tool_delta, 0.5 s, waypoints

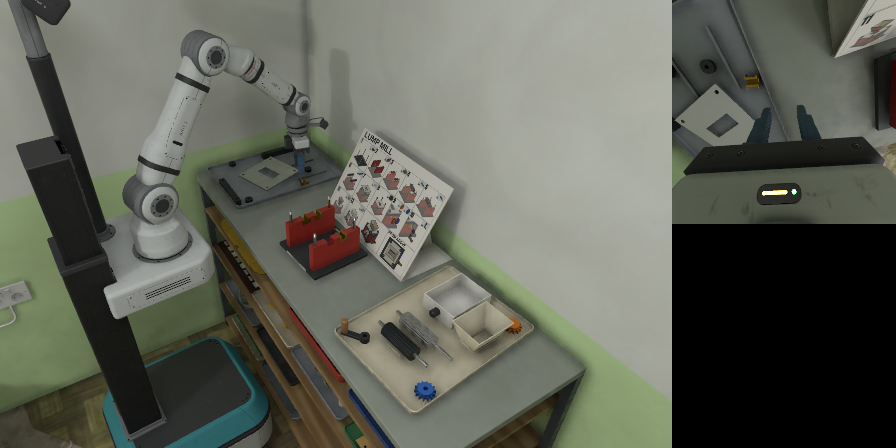R -124 896 1530, 0 100 0, 30 0 -95, 36. Base. Camera 1018, 0 60 80, 100 0 0

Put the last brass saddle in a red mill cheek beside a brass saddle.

R529437550501500503500
